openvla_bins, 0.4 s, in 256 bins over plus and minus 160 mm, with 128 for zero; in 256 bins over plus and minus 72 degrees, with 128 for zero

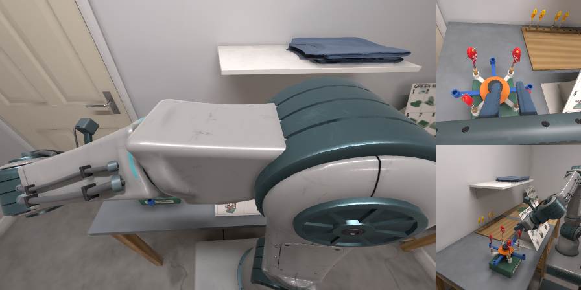R -222 38 442, 15 -8 98, 98 -13 -16, 24. Base. Camera 616, 0 -72 -69

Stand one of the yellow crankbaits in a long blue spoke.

157 72 178 130 136 129 55 128 128 128
